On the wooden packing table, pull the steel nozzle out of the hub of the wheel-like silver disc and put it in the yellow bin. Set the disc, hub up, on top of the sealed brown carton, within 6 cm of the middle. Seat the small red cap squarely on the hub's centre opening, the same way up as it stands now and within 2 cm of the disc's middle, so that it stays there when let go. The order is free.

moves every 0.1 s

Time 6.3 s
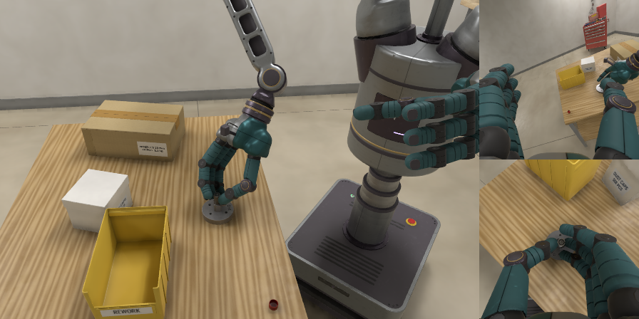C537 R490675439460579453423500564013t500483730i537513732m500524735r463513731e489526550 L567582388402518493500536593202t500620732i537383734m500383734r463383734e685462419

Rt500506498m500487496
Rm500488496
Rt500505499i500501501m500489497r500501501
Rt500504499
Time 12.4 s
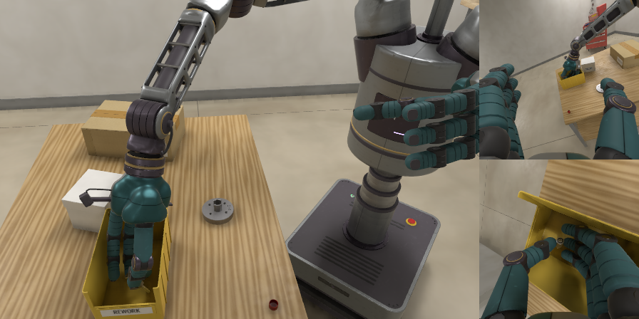C537 R443677375486589456455533583015t500479732i537518734m500522735r463518734e498554507 L567582388402518493500536593202t500620732i537383734m500383734r463383734e685462419

Rt500499500i500501500m500501500r500501500
R502495501t500498500i500502500m500502500r500502500
R502488502t500497500i500503500m500502500r500503500
R501478503t500494500i500505500m500504500r500505500
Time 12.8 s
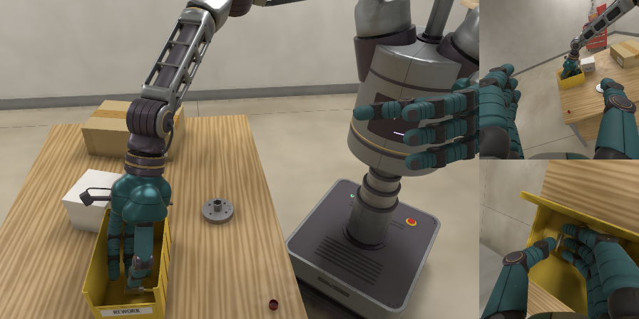C537 R443676375486589456455533583018t500477732i537519734m500524735r463519734e498553507 L567582388402518493500536593202t500620732i537383734m500383734r463383734e685462419

R502466505t500492499i500508500m500506499r500508500
R503457506m500503499
R503449506501500501500t500496500r500505501
R504445508502499503500
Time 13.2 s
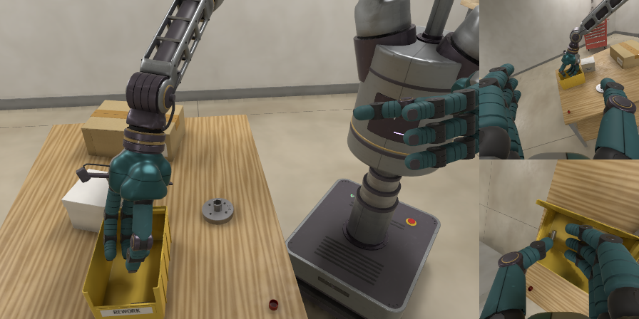C537 R443660377484589456455533583030t500470731i537527734m500528735r463527734e496540512 L567582388402518493500536593202t500620732i537383734m500383734r463383734e685462419

R511446514504498506500e506449506
R518453523505498510500e510440507
R526470534506498512500e514439508
R530487541507498512500
